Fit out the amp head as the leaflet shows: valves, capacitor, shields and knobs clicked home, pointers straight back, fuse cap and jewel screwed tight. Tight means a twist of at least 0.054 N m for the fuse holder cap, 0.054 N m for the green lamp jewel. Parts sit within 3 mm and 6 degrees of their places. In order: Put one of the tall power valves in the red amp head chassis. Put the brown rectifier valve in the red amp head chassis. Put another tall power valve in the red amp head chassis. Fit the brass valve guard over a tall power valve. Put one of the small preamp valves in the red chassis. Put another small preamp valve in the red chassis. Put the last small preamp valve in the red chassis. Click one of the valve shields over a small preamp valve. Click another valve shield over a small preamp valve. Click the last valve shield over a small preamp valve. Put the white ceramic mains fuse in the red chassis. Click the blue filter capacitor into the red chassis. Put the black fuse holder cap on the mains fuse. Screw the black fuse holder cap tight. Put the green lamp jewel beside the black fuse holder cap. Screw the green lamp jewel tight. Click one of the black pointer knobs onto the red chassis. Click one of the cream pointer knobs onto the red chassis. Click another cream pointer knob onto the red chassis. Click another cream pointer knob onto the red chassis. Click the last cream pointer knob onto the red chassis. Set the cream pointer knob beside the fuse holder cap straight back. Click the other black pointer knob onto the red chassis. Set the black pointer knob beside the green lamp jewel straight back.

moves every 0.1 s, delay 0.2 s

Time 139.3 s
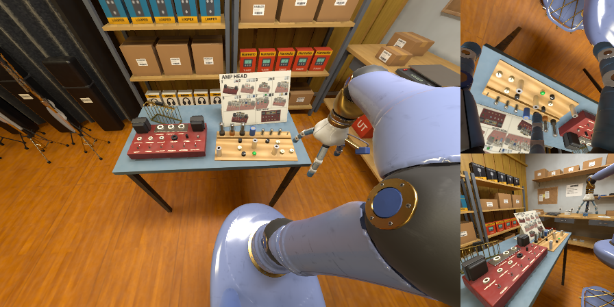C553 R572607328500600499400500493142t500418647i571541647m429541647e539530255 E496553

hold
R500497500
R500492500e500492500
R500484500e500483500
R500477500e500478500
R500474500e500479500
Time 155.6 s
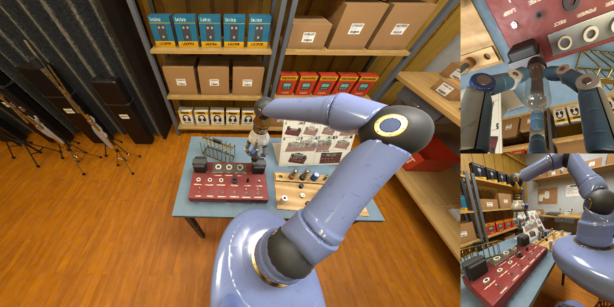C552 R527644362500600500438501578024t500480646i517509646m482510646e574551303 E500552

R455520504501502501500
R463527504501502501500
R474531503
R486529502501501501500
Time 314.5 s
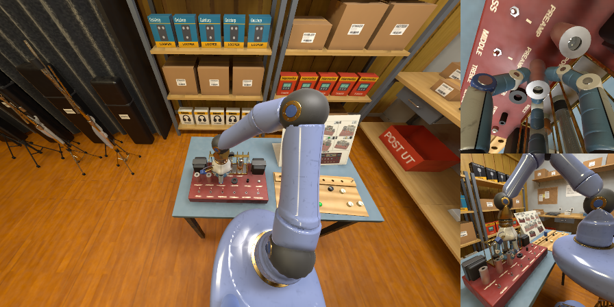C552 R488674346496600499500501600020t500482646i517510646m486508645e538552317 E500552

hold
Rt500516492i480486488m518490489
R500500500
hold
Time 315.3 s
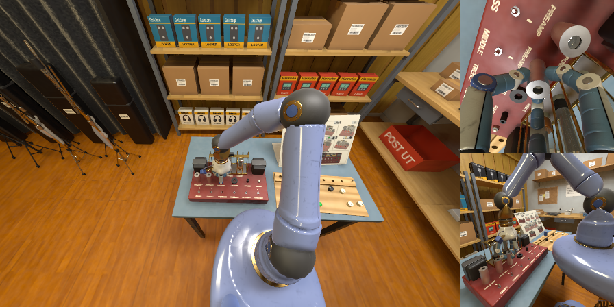C552 R489673346496600499500501600020t500482646i517509646m487508645e539551317 E500552

R500495500
R500497501
hold
hold
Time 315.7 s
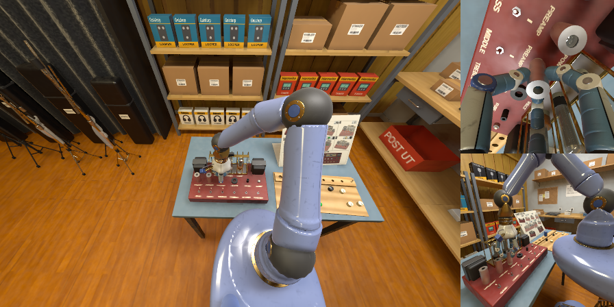C552 R488671346496600499500501600020t500482646i517509646m487508645e539551316 E500552

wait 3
R500501499
R500502499
R500503499
R500504500
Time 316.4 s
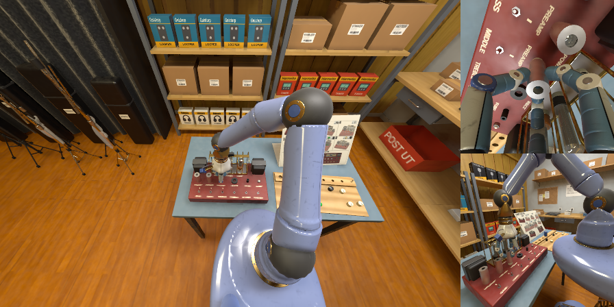C552 R488671346496600499500501600020t500482646i517509646m487508645e539551316 E500552

R500505500
R500506500
R500505500
R500505500
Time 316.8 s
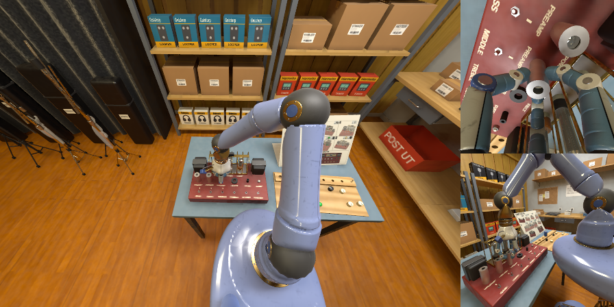C552 R488673346496600498500502600020t500482646i518509646m487508645e538551317 E500552

R500506500
R500507500
R500500500
R500498500i478488488m517490490
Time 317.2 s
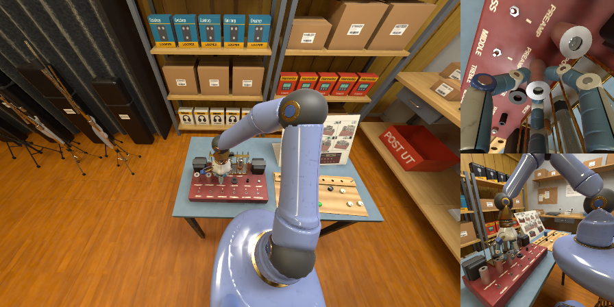C552 R488674347496600499500501600020t500482646i517509646m487508644e538552318 E500552

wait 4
R500498499
hold
hold
hold
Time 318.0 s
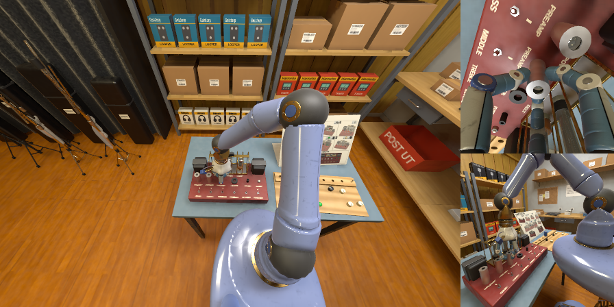C552 R488674346496600499500501600020t500482646i517510646m487509645e538552317 E500552

R500499500
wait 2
Rt500508497i489493495m509494495
R500500500t500501500i499500500m501500500
Rt500499500i501500500m499501500
R500499499t500499500i501501500m499501500
R500496500t500498499i501501499m499501499
R500491500t500498499i502501499m498501499
R500482500t500497500m498501500
R501473499t500498500i502501500m497501500
